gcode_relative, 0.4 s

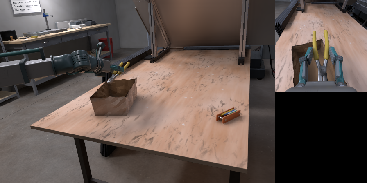R 685 -475 193, 91 -13 -40, -10 -99 8, 48. Camera -191 -1036 464, 83 43 -36, 43 -90 -10

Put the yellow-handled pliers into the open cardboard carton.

G91 G1 X7.1 Y34.0 Z-27.0 A3.9 B15.6 C13.0 S38.5
